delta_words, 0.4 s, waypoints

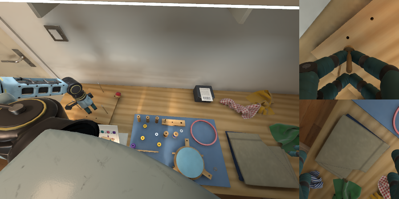R 542 427 6, 0 100 0, -52 0 85, 112, tips 19 -66 131, 19 66 131, -19 66 131, -19 -66 131. L -357 623 329, 0 100 -1, -66 1 75, 0, tips 18 8 131, 19 -8 131, -19 -5 130, -19 6 130. Base. Head 29 57. Camera 749, 0 84 54, 100 0 0

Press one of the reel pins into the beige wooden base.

R near 1 tipaway 0i500500500r500500500 L right 1 down 28 near 2 ccw 1t500489495i500519490m500515492r500483491 B500500500 E500499
